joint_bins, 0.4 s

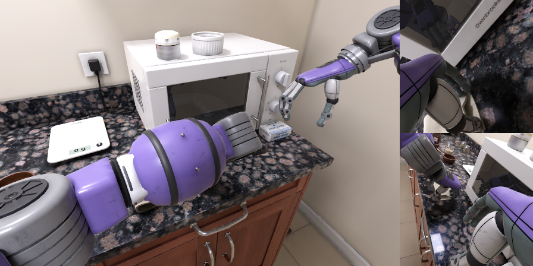R joints 141 81 -105 73 -46 87 129, 446 -430 172, -15 23 -96, 64 77 9, 59, tips 15 9 124, 21 84 125, 4 84 126, -13 84 122. L joints 104 -18 -88 65 34 -101 76, 521 -169 21, 4 29 -95, -100 -4 -6, 44, tips 16 -17 124, 21 -77 125, 4 -76 126, -13 -77 122. Torso joints 422. Camera 170 -37 412, 75 -35 -56, -42 -91 0

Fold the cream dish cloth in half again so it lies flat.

128 128 128 128 128 128 128 158 128 128 128 128 128 128 128 128 128 128 128 128 127 128 127 127 127 129 128 118 128 128 128 128 128 128 128 128 128 128 128 128 128
